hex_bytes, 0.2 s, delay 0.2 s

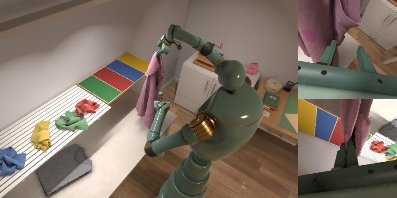R 116 757 1176, -36 91 21, 3 24 -97, 3. L 178 1114 1095, 5 57 82, 100 -1 -6, 45. Base. Camera 2302, 5 70 71, 100 -8 0

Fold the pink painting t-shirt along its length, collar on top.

800800800800800800F5A8017F18AA80080080096D800800800
